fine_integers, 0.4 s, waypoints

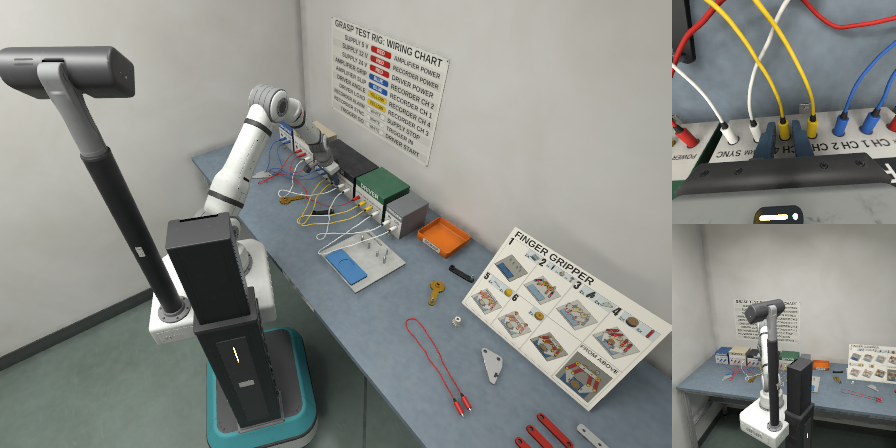R 488 -466 58, 12 -32 -94, 93 37 0, 22. Base. Camera -780 -143 1015, 71 -19 -68, -25 -97 1
48813,-46581,5775,15997,23520,-2852,2232,0,0,0

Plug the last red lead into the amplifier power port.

48477,-46205,6540,15982,23512,-2864,2763,7,-3,-3
